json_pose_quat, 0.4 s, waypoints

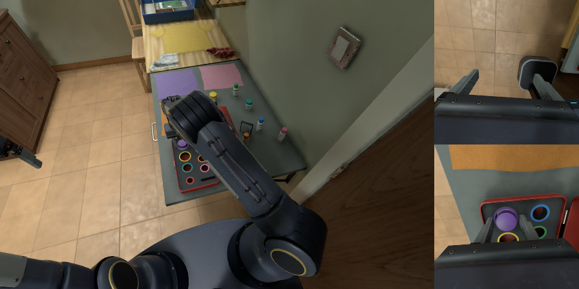R 568 5 832, 0 0 -100, 1 -100 0, 50. L 419 460 1073, 0 0 -100, 0 -100 0, 110. Base. Head -15 55. Camera 43 -17 1533, 55 -15 -82, -26 -97 0
{"right": {"position": [0.568, 0.005, 0.832], "rotation": [0.001, -1.000, -0.003, 0.000], "gripper": 0.050}, "left": {"position": [0.419, 0.460, 1.073], "rotation": [0.001, 1.000, 0.000, -0.001], "gripper": 0.110}, "base": [0.000, 0.000, 0.000], "head": [-0.264, 0.961]}

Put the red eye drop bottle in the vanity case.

{"right": {"position": [0.559, 0.004, 0.896], "rotation": [0.002, -0.999, -0.033, -0.001]}, "left": {"rotation": [0.000, 1.000, 0.000, 0.000]}}
